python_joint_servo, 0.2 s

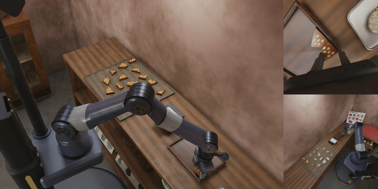R joints 40 63 57 0 60 -20, 513 -375 43, 0 0 -100, -34 -94 0, 43. Torso joints 497. Base. Camera -22 -787 1130, 35 63 -69, 87 -49 0
arm.servo_j([0.691, 1.107, 0.987, -0.001, 1.050, -0.348])
arm.gripper.move(0.043)
torso.move(0.497)
base.move(0.000, 0.000, 0.000)

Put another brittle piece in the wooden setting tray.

arm.servo_j([0.693, 1.114, 0.986, -0.001, 1.044, -0.349])
arm.gripper.move(0.039)
